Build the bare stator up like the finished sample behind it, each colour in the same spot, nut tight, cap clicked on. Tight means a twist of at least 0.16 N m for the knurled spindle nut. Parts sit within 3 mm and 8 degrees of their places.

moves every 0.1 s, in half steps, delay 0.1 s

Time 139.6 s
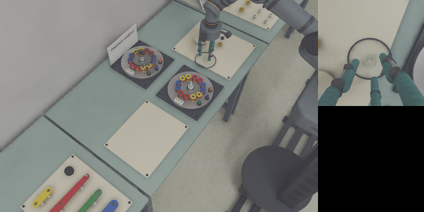C557 R558785513500600500538500407050e594672488

R500512503
R499524506
R501532504
R500530503501500502471
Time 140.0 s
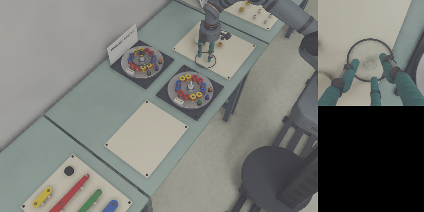C557 R558789514500600500538500407050e593674489

R500520500
R500508500
R500502500
hold
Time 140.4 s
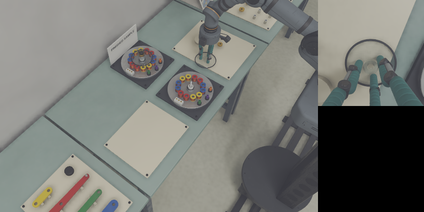C557 R558792514500600500538500407032e592677489

hold
R500492500
R500480497
R493468485
